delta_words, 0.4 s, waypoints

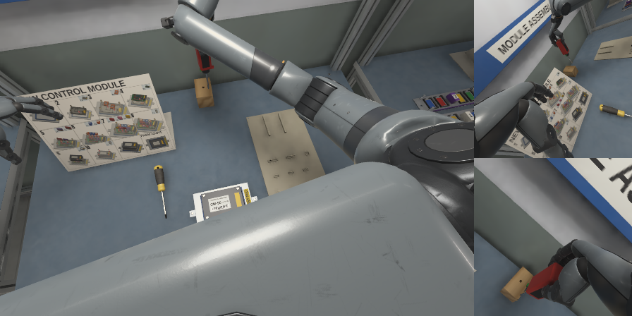R -119 469 601, 3 100 2, -27 -1 96, 36, tips 16 20 124, 26 71 125, 6 73 124, -14 66 120. L -459 417 238, 0 100 0, -34 0 -94, 96, tips 17 16 120, 29 -109 121, 6 -110 123, -18 -110 119. Base. Head -20 66. Camera 1636, 0 92 40, 100 0 0

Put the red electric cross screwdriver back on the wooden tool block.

R right 2 up 3 near 3 tipaway 0 close 15t503536488i500482495m499486496r500495499 L right 2 up 2 near 3 tipaway 0t500500500i500500500m500500500r500500500 B520500505
